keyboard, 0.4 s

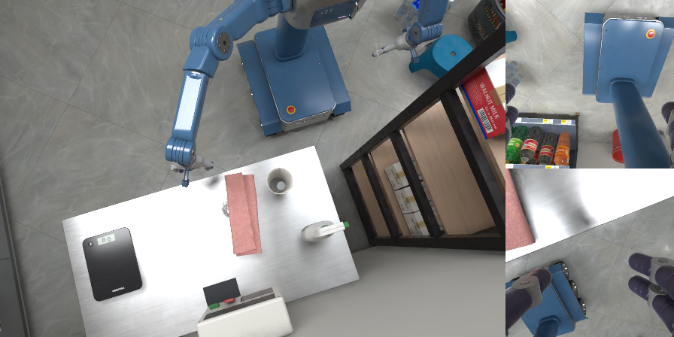R -196 1266 236, 0 100 -1, -100 0 3, 69, tips 0 -44 146, 12 43 147, -12 43 147. L 532 1362 709, -7 97 23, -96 0 -29, 126, tips 0 75 145, 12 -74 147, -12 -74 147. Camera 1396, 0 98 18, 100 0 0

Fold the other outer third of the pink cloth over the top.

esc
